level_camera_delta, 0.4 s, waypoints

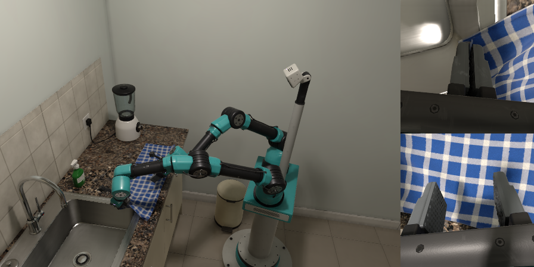R -208 1136 1288, -70 71 -9, -14 -1 99, 56. L -354 1177 1108, -18 93 32, 46 -21 86, 3. Camera 2135, 3 55 84, 100 -5 0

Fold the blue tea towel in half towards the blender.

R512510408496495516500 L503496501488509504497
